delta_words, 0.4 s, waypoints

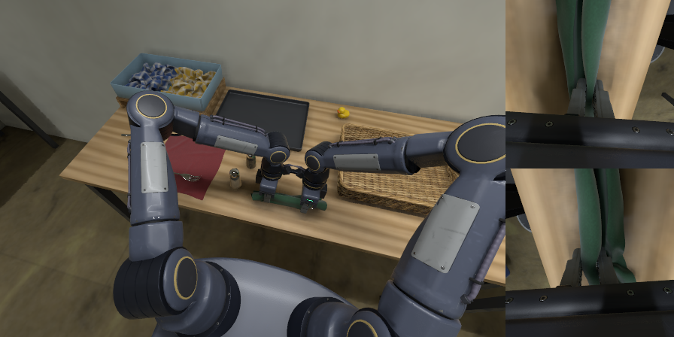R 172 688 326, -4 98 -17, 26 17 95, 18. L 51 688 360, -5 99 -15, -25 -16 -95, 10. Base. Head 15 55. Camera 711, 0 82 57, 100 0 0

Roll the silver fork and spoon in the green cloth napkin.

R right 3 up 3 away 15 tipnear 13 cw 1 tipleft 4 close 4 L right 5 up 2 away 12 tipnear 14 tipleft 4 close 2 B500500500 E501500
